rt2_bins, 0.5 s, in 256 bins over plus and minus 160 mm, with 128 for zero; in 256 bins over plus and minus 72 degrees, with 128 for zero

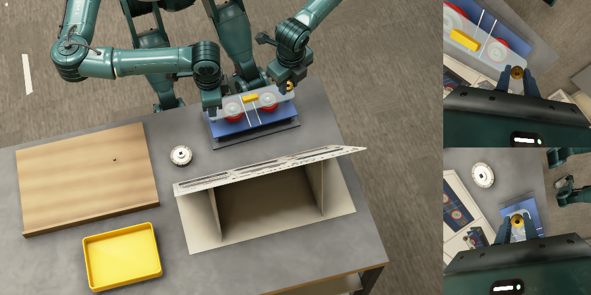R 457 -95 119, 0 0 -100, -97 25 0, 26. L 478 105 119, 0 0 -100, -28 96 0, 26. Base. Camera 1282 -344 1533, -44 14 -88, 38 92 -4

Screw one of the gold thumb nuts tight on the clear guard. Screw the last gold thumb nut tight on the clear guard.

0 128 128 128 128 128 22 207 128 128 128 127 128 21 208 128 128 128
